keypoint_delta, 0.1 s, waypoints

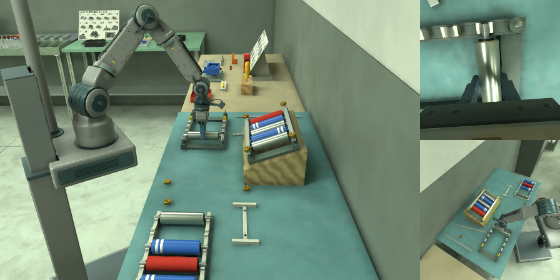R -51 738 1496, 0 100 -1, -9 -1 -100, 39. Base. Camera 1637, -1 46 89, 100 3 0

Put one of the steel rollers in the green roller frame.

R502506500499500491501500509 B500500500
